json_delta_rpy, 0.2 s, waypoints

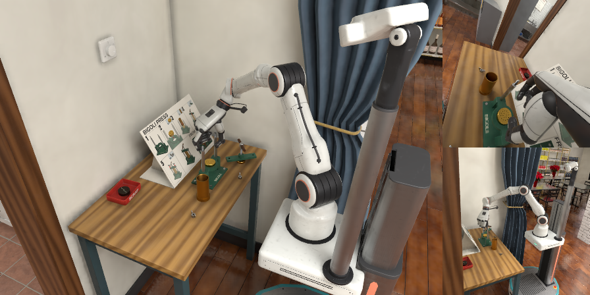R 580 -252 1008, -2 4 -100, 60 80 2, 31, tips 22 30 161, 22 103 162, 9 61 99, -14 58 86, -31 57 77. Base. Camera -30 911 1889, 36 -75 -55, -90 -43 0

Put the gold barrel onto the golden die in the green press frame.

{"arm": {"position": {"x": -4.1, "y": 16.1, "z": 53.0}, "rotation": {"roll": -3.3, "pitch": -1.2, "yaw": -6.0}, "grip": 0.29, "thumb": {"thumb_x": -2.0, "thumb_y": -7.0, "thumb_z": 11.0}, "index": {"index_x": -0.6, "index_y": 3.4, "index_z": 8.8}, "middle": {"middle_x": 0.0, "middle_y": 1.0, "middle_z": 6.0}, "ring": {"ring_x": 0.0, "ring_y": -0.7, "ring_z": 4.5}, "little": {"little_x": 0.4, "little_y": -0.5, "little_z": 4.2}}}
